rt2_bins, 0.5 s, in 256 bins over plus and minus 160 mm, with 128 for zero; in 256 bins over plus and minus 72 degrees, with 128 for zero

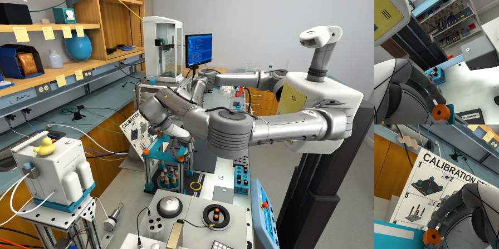R 698 -20 237, 1 -1 -100, 83 -56 1, 19, tips 16 34 133, 26 70 135, 6 68 135, -11 47 60. L 579 166 236, -1 0 -100, 99 14 -1, 19, tips 16 -33 134, 26 -69 136, 7 -67 135, -11 -46 61. Base. Camera 528 829 731, 4 -89 -46, -100 -6 3

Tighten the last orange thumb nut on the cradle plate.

0 128 129 129 128 128 128 244 128 124 129 128 130 129 128 130 129 128 128 128 128 128 128 128 128 128 242 127 135 130 128 124 129 128 125 129 128 128 130 128 128 128
